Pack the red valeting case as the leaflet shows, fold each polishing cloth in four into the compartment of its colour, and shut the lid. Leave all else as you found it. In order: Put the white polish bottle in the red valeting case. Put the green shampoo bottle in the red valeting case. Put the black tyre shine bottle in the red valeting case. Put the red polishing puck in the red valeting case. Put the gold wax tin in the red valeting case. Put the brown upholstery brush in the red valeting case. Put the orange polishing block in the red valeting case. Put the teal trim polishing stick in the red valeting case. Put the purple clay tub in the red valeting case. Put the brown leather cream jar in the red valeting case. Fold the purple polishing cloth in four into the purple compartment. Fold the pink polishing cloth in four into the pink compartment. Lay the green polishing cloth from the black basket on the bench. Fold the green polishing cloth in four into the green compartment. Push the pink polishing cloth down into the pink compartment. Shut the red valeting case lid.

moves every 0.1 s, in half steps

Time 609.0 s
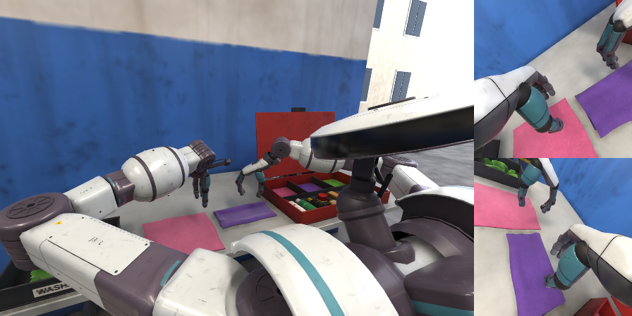C516 R518609487498600499404498526055t521520653i530596655m506596655e654568453 L466606466503600501535500406065t521485654i530399655m506400655e404567348

R486512492500464500500e480512507
R484508491500464500500
R485514489500466500500
R485514489500466500500
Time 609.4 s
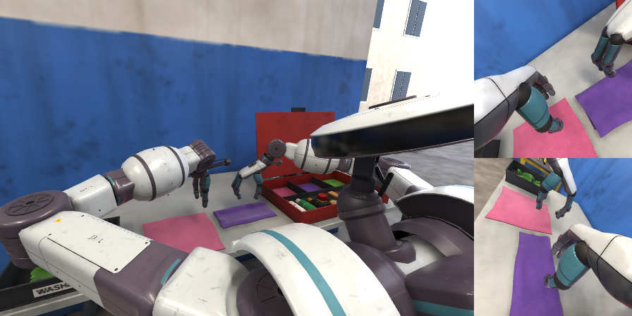C516 R515611485498600499400498501055t521520653i530596655m506596655e649571455 L466606466503600501535500406065t521485654i530399655m506400655e404565348

R484514491500466500500
R481518489500464500500
R481522485500466500500e465514510
R481528485500468500500e467514509
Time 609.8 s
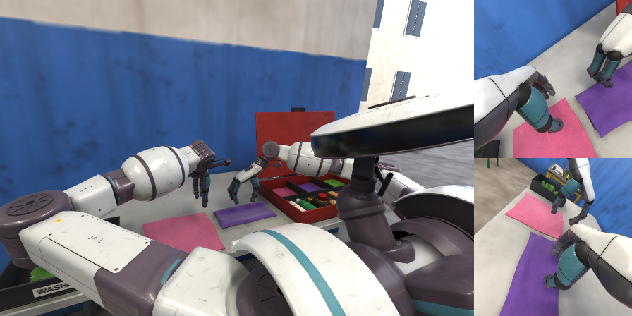C516 R511616482498600499403498475055t521520653i530596655m506596655e642575457 L466606466503600501535500406065t521485654i530399655m506400655e404565348

R485528489501470498500
R489530491501474498500
R495530497500482500500
R498532499500490500500 L500500500
